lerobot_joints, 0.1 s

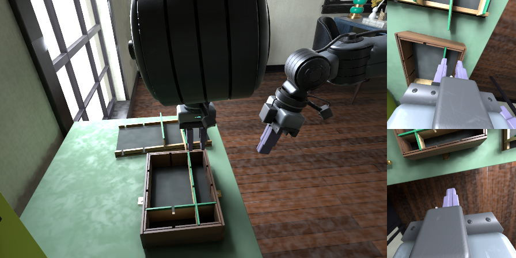R joints -8 22 -65 102 -18 -64 -6, 125 29 148, 0 26 -97, 100 0 0, 0. L joints -31 -2 -10 100 20 -68 -9, 213 190 105, 0 0 -100, 3 -100 0, 24. Torso joints 693. Camera -300 254 518, 82 -9 -57, -11 -99 0
{"right_j1.pos": -7.8, "right_j2.pos": 22.2, "right_j3.pos": -64.8, "right_j4.pos": 101.9, "right_j5.pos": -18.1, "right_j6.pos": -63.7, "right_j7.pos": -5.8, "right_grip.pos": 0, "left_j1.pos": -30.9, "left_j2.pos": -2.3, "left_j3.pos": -10.4, "left_j4.pos": 99.7, "left_j5.pos": 19.9, "left_j6.pos": -68.3, "left_j7.pos": -9.4, "left_grip.pos": 26, "t1.pos": 693.3}

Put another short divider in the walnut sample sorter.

{"right_j1.pos": -7.9, "right_j2.pos": 22.2, "right_j3.pos": -64.7, "right_j4.pos": 101.9, "right_j5.pos": -18.2, "right_j6.pos": -63.7, "right_j7.pos": -5.8, "right_grip.pos": 0, "left_j1.pos": -23.9, "left_j2.pos": -2.3, "left_j3.pos": -12.0, "left_j4.pos": 95.5, "left_j5.pos": 21.7, "left_j6.pos": -71.1, "left_j7.pos": -8.4, "left_grip.pos": 26, "t1.pos": 693.3}
